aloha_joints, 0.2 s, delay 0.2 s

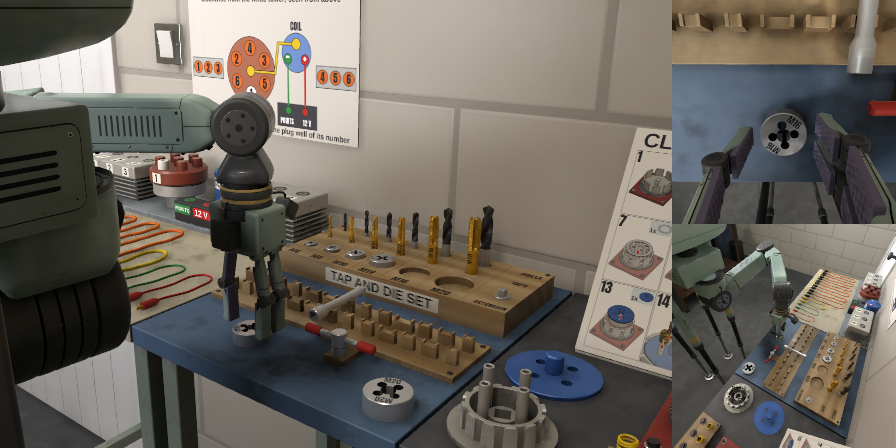R joints -84 103 75 136 70 90 -54, 534 71 37, 0 0 -100, 1 -100 0, 57. Torso joints 618. Base. Camera -40 -521 416, 75 59 -30, 62 -78 1
[-1.468, 1.805, 1.311, 2.379, 1.222, 1.577, -0.950, 0.47, 0.618, 0.000, 0.000, 0.000]

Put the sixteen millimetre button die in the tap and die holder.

[-1.472, 1.798, 1.329, 2.389, 1.241, 1.566, -0.951, 0.47, 0.618, 0.000, 0.000, 0.000]
